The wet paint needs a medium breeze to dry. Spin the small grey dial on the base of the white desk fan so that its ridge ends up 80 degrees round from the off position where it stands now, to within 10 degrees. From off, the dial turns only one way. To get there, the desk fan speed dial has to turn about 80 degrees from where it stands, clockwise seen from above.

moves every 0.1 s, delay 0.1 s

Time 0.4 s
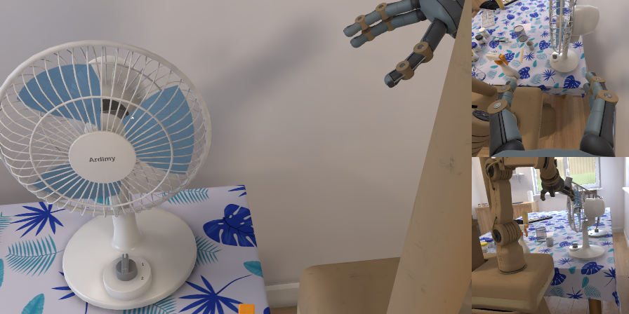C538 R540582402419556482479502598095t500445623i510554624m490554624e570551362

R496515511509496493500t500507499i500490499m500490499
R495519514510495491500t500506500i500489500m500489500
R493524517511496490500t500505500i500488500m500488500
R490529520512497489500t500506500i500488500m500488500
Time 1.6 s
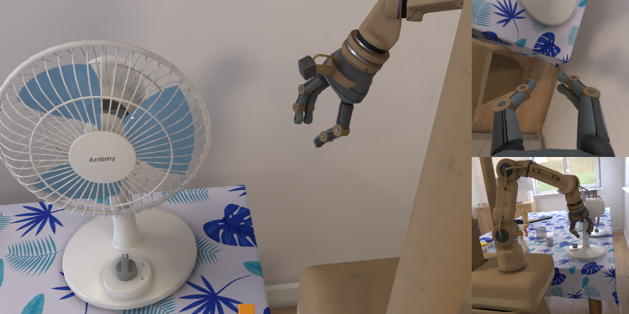C538 R525623422458590510457471586027t500473622i510515623m490515623e564553369

R480538498515496492500t500513500i500497500m500497500
R478536493515494494500t500504499i500495499m500495499
R475533488515493497500t500511495i500489496m500489496
R471530484515492500500t500503500i500499500m500499500
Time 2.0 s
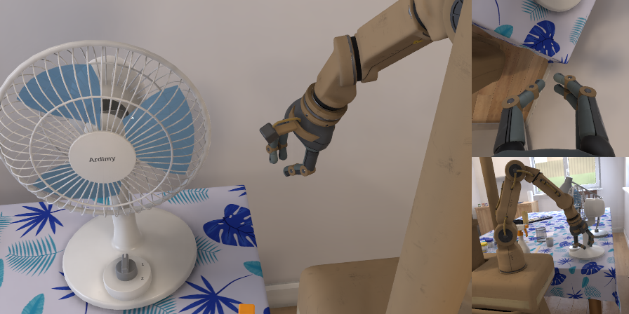C538 R514641420467590529446457572008t500486621i510509622m490509622e556554372

R476523483512493502500t500507498i500496499m500496499
R481514484508495503500t500497502i500505502m500505502
R483509485505495505500t500499501
R484508486504495506500
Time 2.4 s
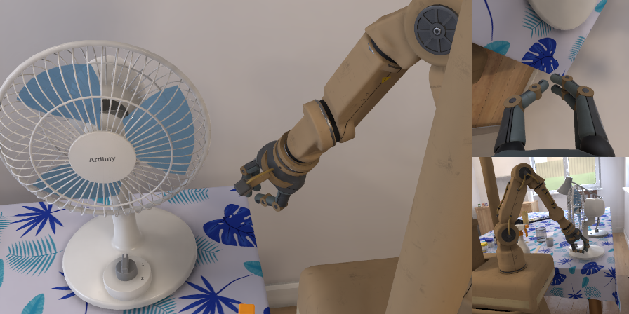C538 R504649414461584539442445560006t500489621i510509623m490509623e549557372

R481508483505495507500
R474509476506495510500
R469510471505494513500
R468508471503495515500
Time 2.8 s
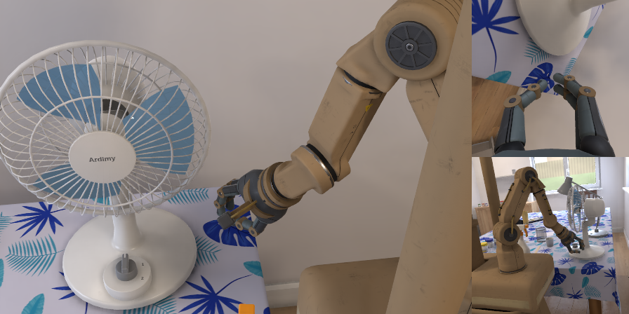C538 R495652406450575543446434552008t500489622i510511623m490511623e543559372

R471505473501497516500
R475502477500498515500
R478501481499499514500
R481501485499500513500
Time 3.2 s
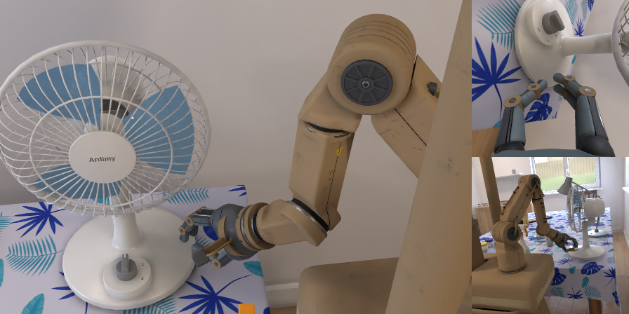C538 R482654394433561542459423549008t500489622i510511623m490511623e531566368

R484501488499501511500
R486500491498501510500
R489499494498501508500
R492499496499501506500
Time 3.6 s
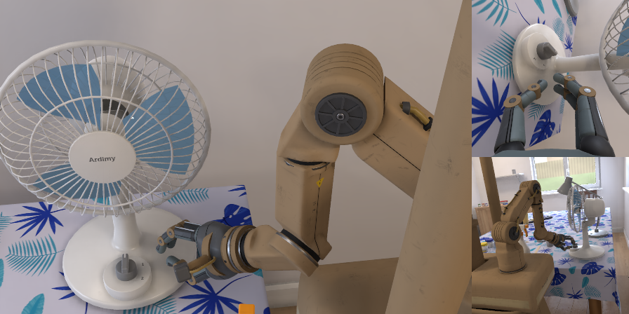C538 R474654389425550542474418551008t500489622i510511623m490511623e524572364

R495500497499501505500
hold
R500500500500500501500
hold
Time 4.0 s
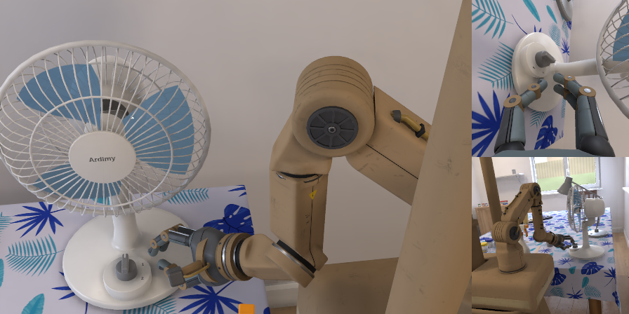C538 R472654388423547543478417551008t500489622i510511623m490511623e522574363

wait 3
R501499502
R501499503
hold
R501500501
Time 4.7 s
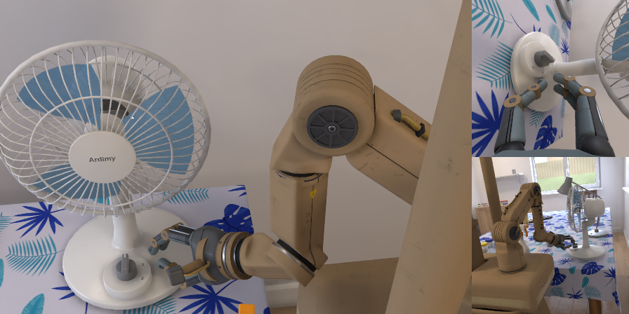C538 R472654388423547543478417551008t500489622i510511623m490511623e522574363

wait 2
R496501501
R491502500
R487503500
R484503500
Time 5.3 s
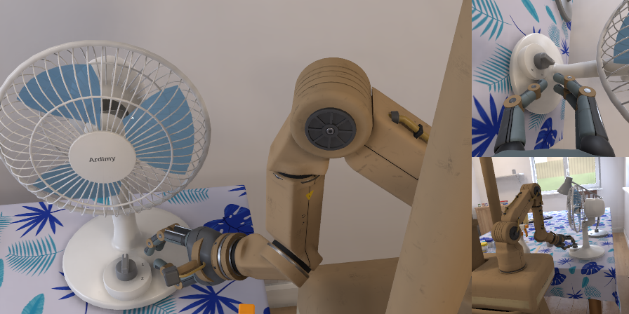C538 R470654388423547543478417551008t500489622i510511623m490511623e522575363

R484502500
R485501499
R489500498
R493500498
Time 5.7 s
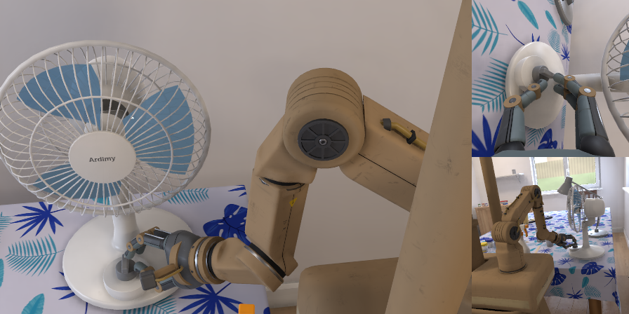C538 R463655388423547543478417551008t500489622i510511623m490511623e520577362

R495500498
R496500498t500500501
R496500499t500499501
R495499499
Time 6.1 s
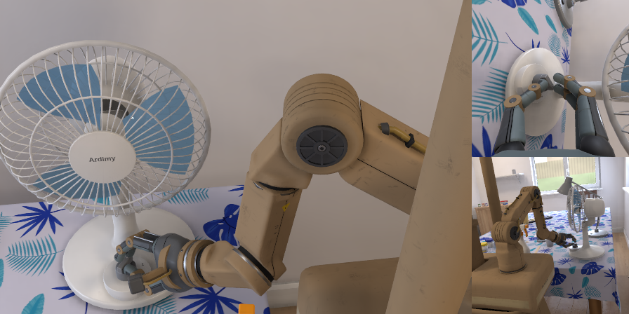C538 R460655386423547543478417551007t500489622i510511623m490511623e519578361

R495500500
R496500501
R498500502
R498500502t500498501
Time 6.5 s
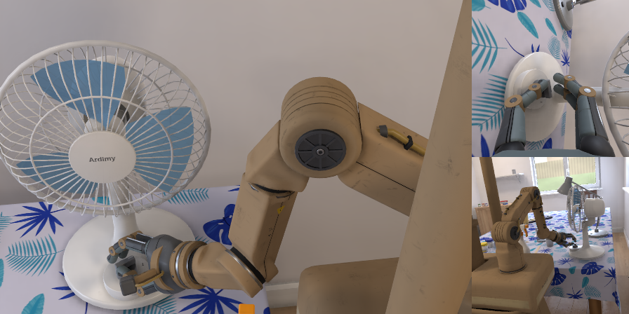C538 R458655386423547543478417551007t500489622i510511623m490511623e519578360

hold
hold
hold
hold
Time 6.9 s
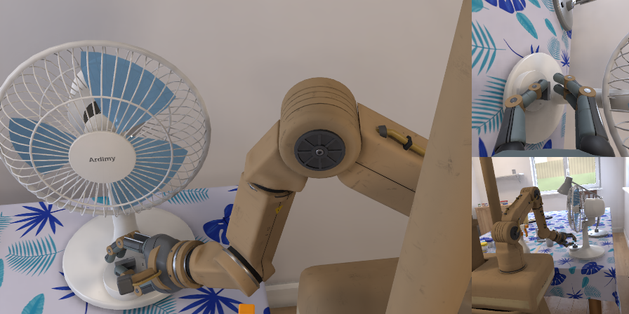C538 R457655386423547543478417551007t500489622i510511623m490511623e519578361

Rt500497500
hold
hold
hold
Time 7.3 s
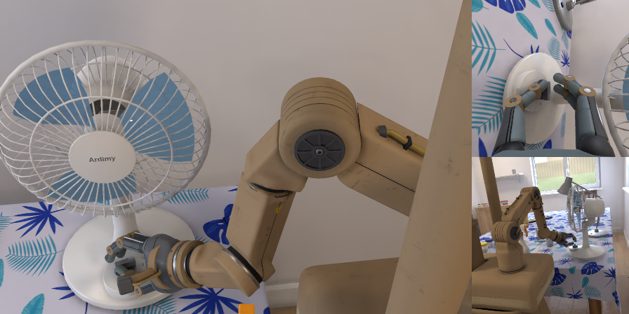C538 R457655386423547543478417551007t500489622i510511623m490511623e519578361

Rt500497501
hold
hold
hold
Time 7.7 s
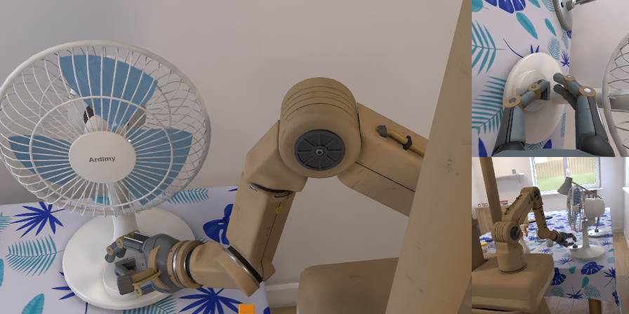C538 R457655386423547543478417551008t500489622i510511623m490511623e519578361

Rt500497502
hold
hold
hold
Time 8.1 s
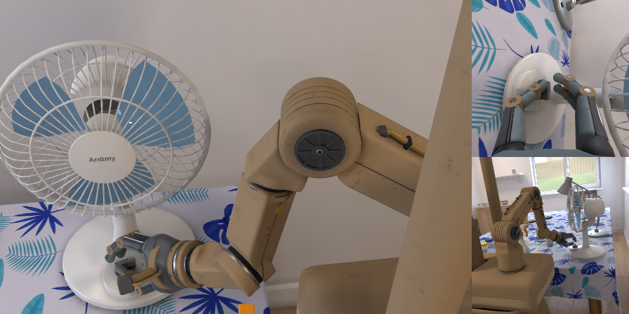C538 R457655386423547543478417551007t500489622i510511623m490511623e519578361

hold
hold
Rt500496501
hold
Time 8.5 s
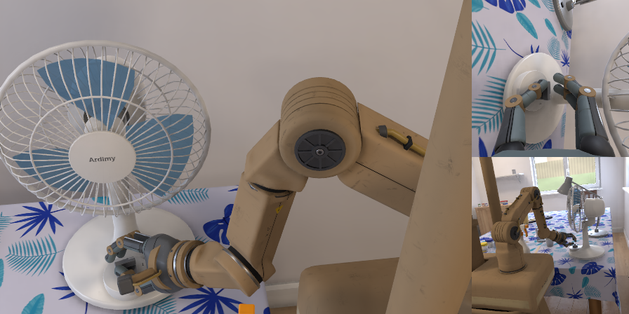C538 R457655386423547543478417551007t500489622i510511623m490511623e519578361

hold
hold
hold
Rt500496501
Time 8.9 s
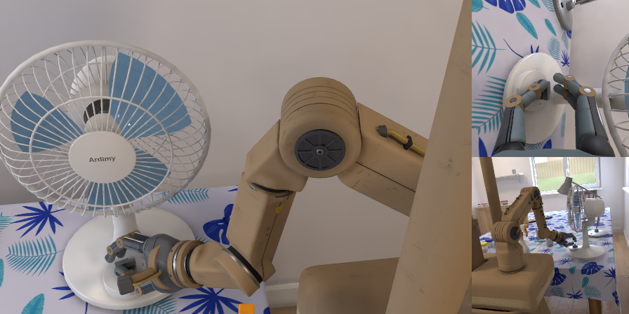C538 R457655386423547543478417551008t500489622i510511623m490511623e519578361

hold
hold
hold
hold
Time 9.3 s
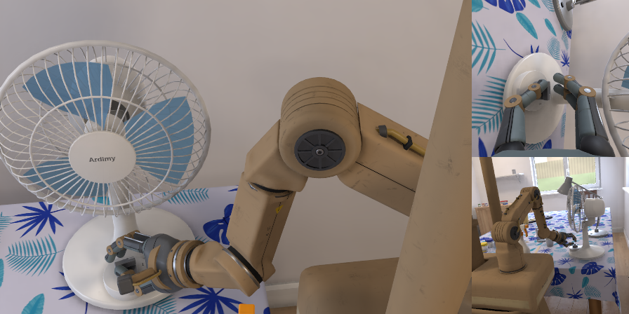C538 R457655386423547543478417551008t500489622i510511623m490511623e519578361

hold
hold
hold
Rt500495502
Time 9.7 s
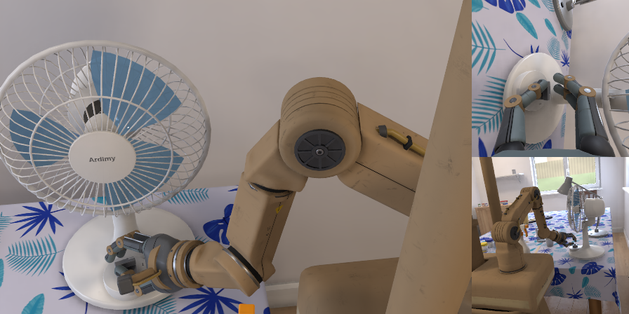C538 R457655386423547543478417551008t500489622i510511623m490511623e519578361

hold
hold
Rt500495501
hold
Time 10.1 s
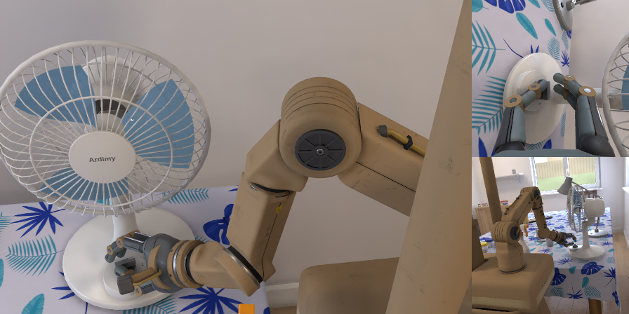C538 R457655386423547543478417551008t500489622i510511623m490511623e519578361

hold
hold
hold
hold
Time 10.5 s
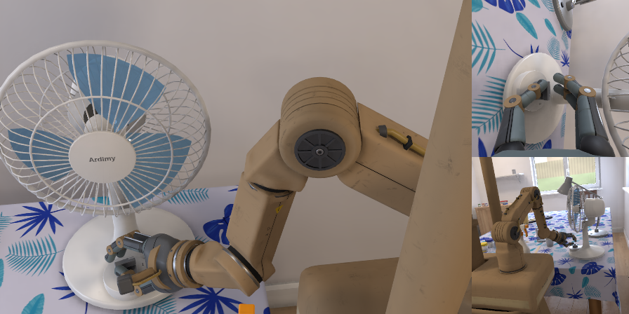C538 R457655386423547543478417551008t500488622i510511623m490511623e519578361

hold
hold
hold
hold
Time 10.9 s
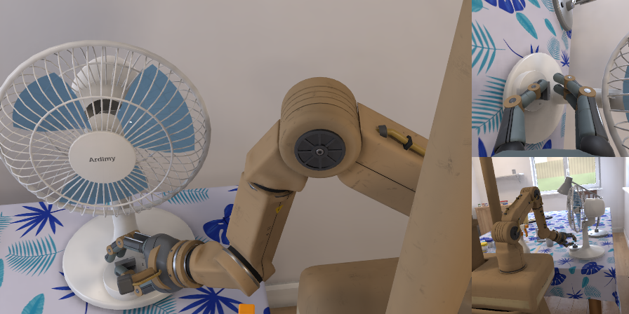C538 R457655386423547543478417551008t500488622i510511623m490511623e519578361

Rt500495502
R500500501
hold
hold
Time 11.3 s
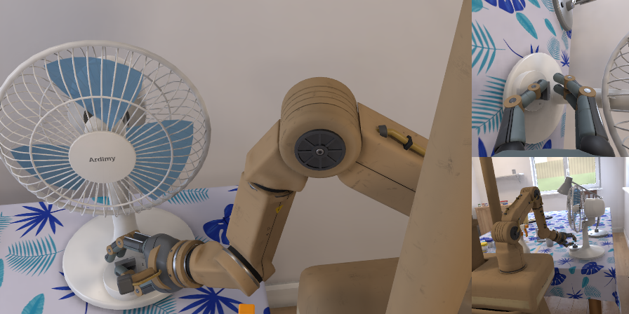C538 R457655386423547543478417551008t500488622i510511623m490511623e519578361

hold
hold
hold
hold
